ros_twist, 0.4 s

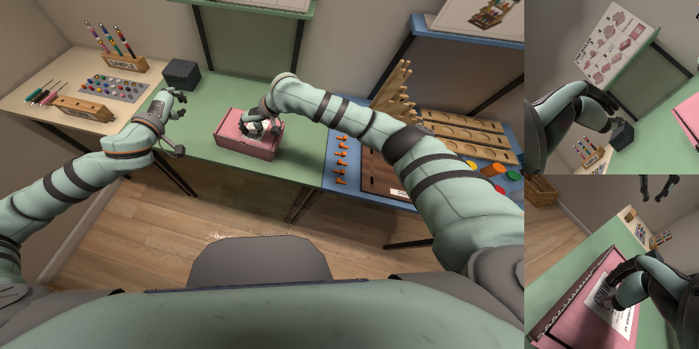R 517 13 82, 2 -1 -100, 38 93 0, 26, tips 12 20 105, 18 59 105, 3 59 105. L 524 198 198, 69 -15 -71, -69 15 -71, 13, tips 13 -27 104, 17 -52 105, 4 -52 105. Base. Camera 129 -2 545, 45 -3 -89, -4 -100 1

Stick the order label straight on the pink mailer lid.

right_twist: {linear: {x: 0.002, y: -0.006, z: -0.014}, angular: {x: 0.00, y: 0.00, z: 0.00}}
right_gripper: {position: 0.027}
right_thumb: {thumb_x: 0.000, thumb_y: 0.000, thumb_z: 0.000}
right_index: {index_x: 0.000, index_y: 0.000, index_z: 0.000}
right_middle: {middle_x: 0.000, middle_y: 0.000, middle_z: 0.000}
left_twist: {linear: {x: 0.000, y: 0.000, z: 0.000}, angular: {x: 0.00, y: 0.00, z: 0.00}}
left_gripper: {position: 0.013}
left_thumb: {thumb_x: 0.000, thumb_y: 0.000, thumb_z: 0.000}
left_index: {index_x: 0.000, index_y: 0.000, index_z: 0.000}
left_middle: {middle_x: 0.000, middle_y: 0.000, middle_z: 0.000}
cmd_vel: {linear: {x: 0.000, y: 0.000}, angular: {z: 0.000}}
